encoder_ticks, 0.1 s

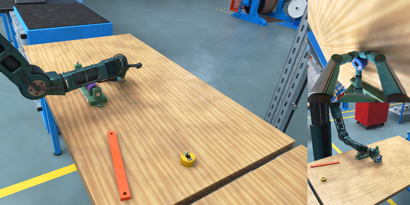R joints 18 22 72 69 -44 128, 654 -24 20, 49 45 -74, -81 -7 -58, 30, tips 0 -10 153, 9 5 152, -42 24 153. Torso joints 685. Base. Camera -138 -728 551, 72 45 -54, 56 -82 6
2256,2299,2869,2833,1543,3503,30,0,-10,153,9,5,152,-42,24,153,685,0,0,2048

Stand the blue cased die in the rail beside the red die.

2258,2298,2898,2808,1531,3539,16,0,-7,151,8,4,152,-29,16,151,685,0,0,2048
